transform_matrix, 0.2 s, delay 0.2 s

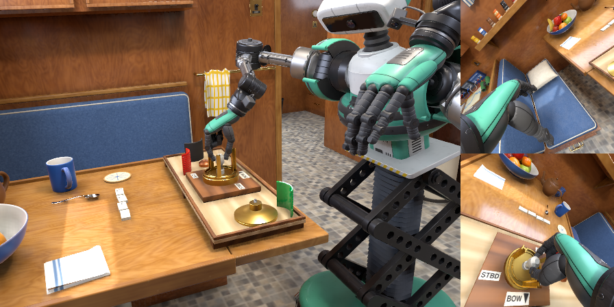R 495 -154 116, 0 1 -100, 95 -31 -1, 10, tips 14 29 124, 16 64 125, 6 45 63, -10 42 56, -22 42 51. L 410 400 301, 0 0 -100, -100 0 0, 96, tips 15 12 123, 21 -106 124, 4 -106 125, -13 -107 122, -28 -104 102. Base. Camera 807 832 471, -31 -89 -32, -94 35 -5
right matrix: 0.312 0.950 -0.002 0.495 0.950 -0.312 0.010 -0.154 0.009 -0.005 -1.000 0.116; gripper: 0.010; thumb: 0.014 0.029 0.124; index: 0.016 0.064 0.125; middle: 0.006 0.045 0.063; ring: -0.010 0.042 0.056; little: -0.022 0.042 0.051
left matrix: 0.000 -1.000 -0.001 0.410 -1.000 0.000 0.001 0.400 -0.001 0.001 -1.000 0.301; gripper: 0.096; thumb: 0.015 0.012 0.123; index: 0.021 -0.106 0.124; middle: 0.004 -0.106 0.125; ring: -0.013 -0.107 0.122; little: -0.028 -0.104 0.102
base: 0.000 0.000 0.000

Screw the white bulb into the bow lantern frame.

right matrix: 0.809 0.587 -0.001 0.496 0.587 -0.809 0.001 -0.153 0.000 -0.001 -1.000 0.117; gripper: 0.000; thumb: 0.020 0.050 0.118; index: 0.019 0.043 0.118; ring: -0.010 0.043 0.055; little: -0.021 0.041 0.052
left matrix: 0.001 -1.000 0.000 0.410 -1.000 -0.001 0.000 0.400 0.000 0.000 -1.000 0.300
